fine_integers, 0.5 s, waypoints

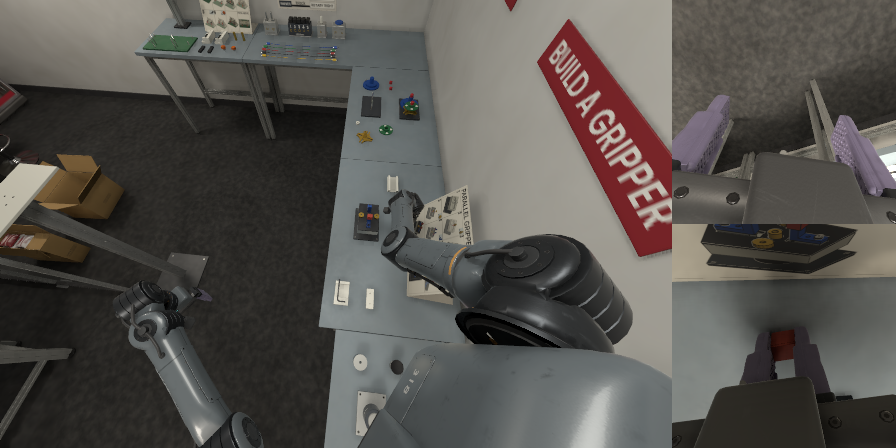R 264 -604 889, 0 0 -100, -62 78 0, 20. L 586 173 1116, 0 0 -100, 0 -100 0, 94. Base. Camera 200 -49 1851, 29 -35 -89, -77 -64 0
26354,-60410,88863,-10357,29655,-52,2029,58596,17350,111599,-31415,0,14,9400,0,0,0

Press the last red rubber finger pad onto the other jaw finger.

33627,-57803,98024,2335,31337,-74,0,58681,17357,111648,-31416,-1,2,9400,2,5,0
